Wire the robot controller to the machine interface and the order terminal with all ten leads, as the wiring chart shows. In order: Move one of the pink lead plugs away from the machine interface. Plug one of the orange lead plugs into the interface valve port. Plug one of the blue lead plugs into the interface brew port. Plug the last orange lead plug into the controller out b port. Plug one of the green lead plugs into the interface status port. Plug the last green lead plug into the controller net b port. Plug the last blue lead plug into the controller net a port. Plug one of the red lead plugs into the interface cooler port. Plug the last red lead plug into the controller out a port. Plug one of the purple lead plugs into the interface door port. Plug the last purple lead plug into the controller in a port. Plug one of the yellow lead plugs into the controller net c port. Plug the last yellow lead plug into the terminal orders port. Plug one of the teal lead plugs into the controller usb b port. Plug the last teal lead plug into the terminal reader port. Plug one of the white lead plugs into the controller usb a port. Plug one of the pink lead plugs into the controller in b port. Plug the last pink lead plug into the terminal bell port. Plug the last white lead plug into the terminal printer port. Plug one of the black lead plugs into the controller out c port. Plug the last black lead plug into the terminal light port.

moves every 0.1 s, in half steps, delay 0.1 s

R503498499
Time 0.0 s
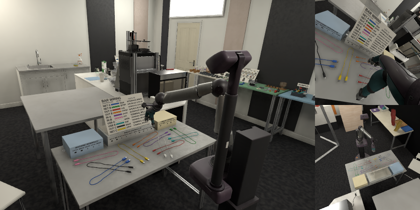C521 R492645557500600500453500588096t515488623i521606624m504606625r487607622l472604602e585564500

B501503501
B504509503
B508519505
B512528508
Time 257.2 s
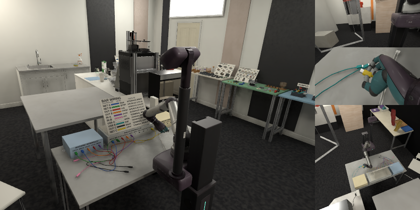C521 R532704651553575539560499420004t519533606i518559608m507545562r489543556l478542551e532620595

R568492611500424500500
R564494609499424502500
R564494609499422502500
R560494605499422502500
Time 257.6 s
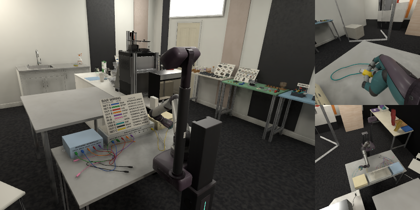C521 R542703672530576558589499454004t519533607i518559608m507545562r489543556l478542551e541614594

R555494600497422501500
R548496591496424500500
R543498579496424500500
R530504564496424500500
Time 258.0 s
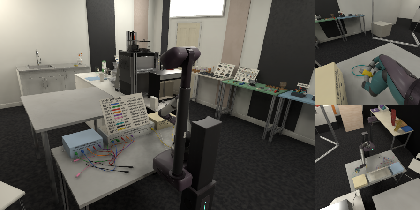C521 R550703690501578563600499499004t519533607i518559608m507545562r489543556l478542551e552611592

R519512549492422498500
R506522536488424497500
R496528527486426496500
R489538524485434493500
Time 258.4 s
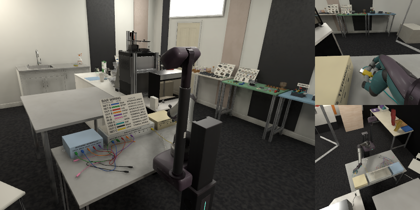C521 R551707697476582552590499543004t519533607i518559608m507545562r489543556l478542551e562611590

R485544522485446491500
R484544519485462491500
R487538514488478492500
R494524508494490495500t500512493i503486492
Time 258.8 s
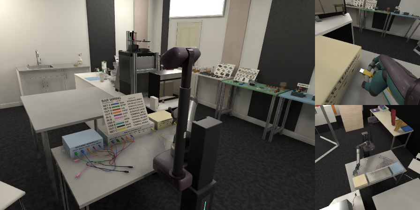C521 R549715701469588536576500565004t519533607i518559608m507545562r489543556l478542551e565619593

Rt500508496i502490495r500501499
Rt499506497i501492496
hold
hold
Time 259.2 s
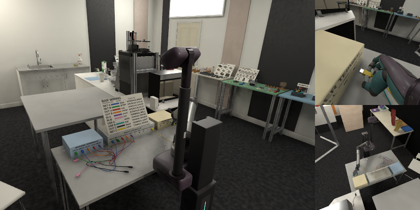C521 R548716701469588535575500566005t518533607i518559608m507545562r490544556l478542551e565620593

hold
R493496501502498496500
R488494508503494495500
R483494512505494494500
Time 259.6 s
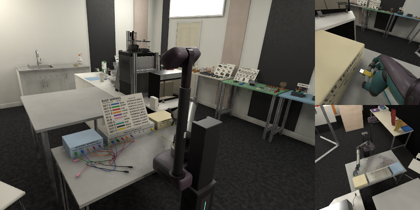C521 R547716702470589535574498567005t518533607i518559608m507545562r490544556l478542551e564620594

R483494512504494495500
R487496509
R491498509
R493498510
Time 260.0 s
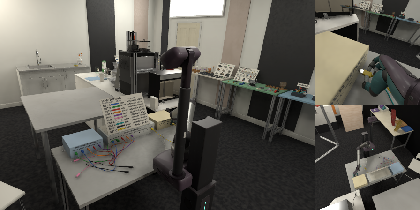C521 R545716704471589536572495569005t518533607i518559608m507545562r490544556l478542551e563622595

R492498507
R494496504
hold
hold
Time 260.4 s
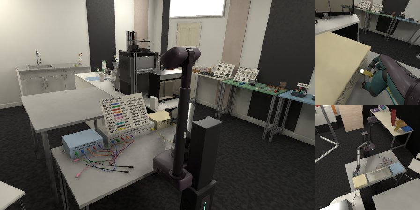C521 R544716706471589536572495569005t518533607i518559608m507545562r490544556l478542551e562623595

R496498498t501508496i502490494
Rt501510495i502489493
R496498498t501513493i503485491r500499500
R493496501500504500500t503520488i505479486m500500501r500499501
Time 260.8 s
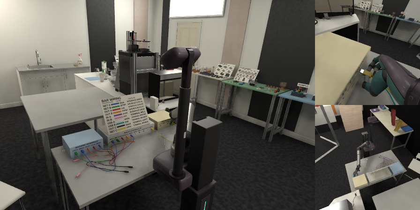C521 R544716706471589536572495569004t518533606i518559608m507545562r490543556l478542551e562623595

R491494505500506500500t503524485i505477483
R487494505500508500500i505476483
R489494506501510498500t503525484r500501499
R488494508501510498500i505476482m500500499
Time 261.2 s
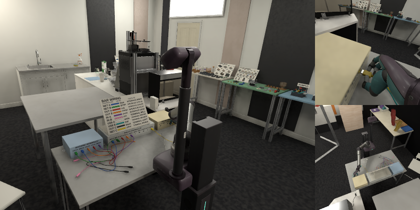C521 R544715706473589537575495565004t518533607i518559609m506545563r490543556l478542551e560624596

R487494509502508501500
R484494510
R484494510
R485494509
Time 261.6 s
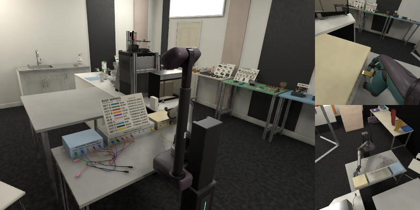C521 R543715708475589539578495562004t515533606i519559609m507545562r490543556l478542551e558625597

hold
hold
hold
hold
R490492502500500500500
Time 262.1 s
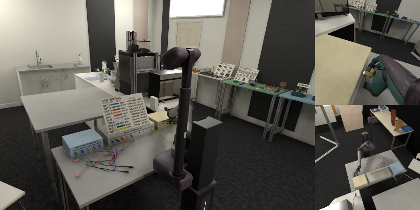C521 R543715708475589539578495562004t514534606i519559609m507545562r490543556l478542551e558625597

R488488501500502500500
R488490501t508524485
R486492502503502499500
R485498504503502499500
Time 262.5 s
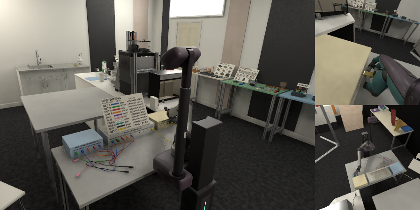C521 R543715708475589539579496561003t515534606i519559609m507545562r490543556l478542551e558625597

R483502508
R485500509500502500500
R486496507
hold
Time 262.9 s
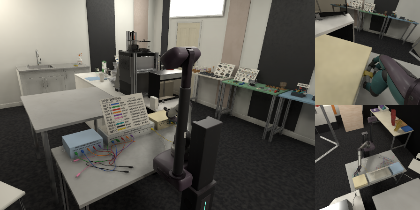C521 R542715708477589539580495559004t515533607i519559609m507545562r490543556l478542551e556627597

hold
R495490496t506519489i504481487
R506480483t502507497i501492496
R517458464500496500500t500499500i500501500
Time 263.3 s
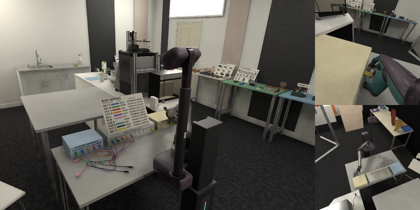C521 R542715708476589539580495559004t516533607i518560609m507545562r490543556l478542551e557625597

R528436440500492500500t499497500i500503500
R541424411500480500500t498493500i500504499
R547434394500468500500t500495500i499506499m500499505r500498504l501498502
R545452393499450502500t502498500i500503499m500499506r500499503l500499503
